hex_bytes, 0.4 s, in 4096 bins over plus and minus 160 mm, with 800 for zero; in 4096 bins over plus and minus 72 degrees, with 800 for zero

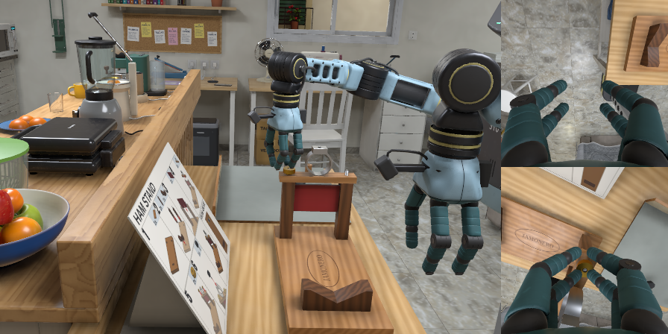R 86 344 1069, 0 100 0, -41 0 91, 6, tips 19 -11 131, 19 11 131, -19 11 131, -19 -12 132. L 247 292 549, 0 100 0, -2 0 100, 46, tips 19 31 131, 19 -31 131, -19 -31 131, -19 31 131. Base. Camera 573, 1 32 95, 100 -3 0

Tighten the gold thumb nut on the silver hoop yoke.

800800800800800800B5B7F475C7FF8008B48088008AE7FE800752807800800800800800800972800800800800800800800800800800800800800800800
